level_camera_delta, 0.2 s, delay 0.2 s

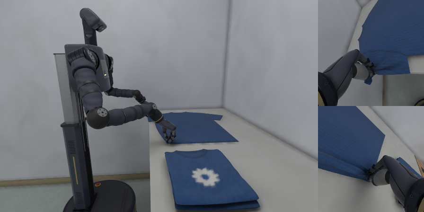R 54 423 923, 1 100 0, 100 -1 6, 0, tips 16 38 125, 22 52 126, 2 49 126, -12 46 122, -28 49 109. L -94 414 1414, 0 100 0, -85 0 -53, 0, tips 15 -36 125, 22 -51 126, 6 -52 126, -12 -47 122, -27 -49 110. Base. Camera 447, 0 23 97, 100 2 0

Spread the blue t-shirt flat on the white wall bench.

R489503499500500500500t505540478i496475488m502490495r500500500l500500500 L490500499500501500500t505459478i497522489m499511494r500500500l500500500 B500500500
